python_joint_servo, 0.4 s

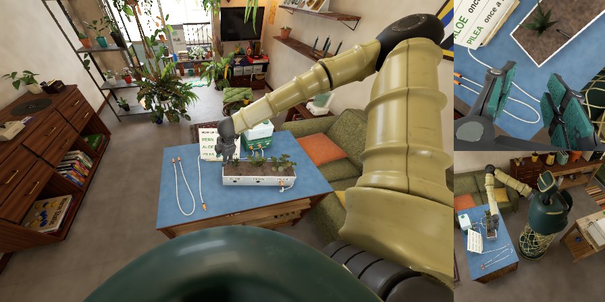R joints 121 36 47 129 -98 -53 -18, 602 -97 269, 20 6 -98, -93 -30 -21, 45. Torso joints 715. Base. Head -11 48. Camera 128 -16 852, 66 -13 -74, -20 -98 0
arm.servo_j([2.107, 0.624, 0.818, 2.244, -1.703, -0.918, -0.320])
arm.gripper.move(0.045)
torso.move(0.715)
base.move(0.000, 0.000, 0.000)
head.move(-0.201, 0.833)

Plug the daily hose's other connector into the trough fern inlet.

arm.servo_j([2.099, 0.543, 0.844, 2.295, -1.743, -0.897, -0.470])
torso.move(0.716)
head.move(-0.202, 0.833)
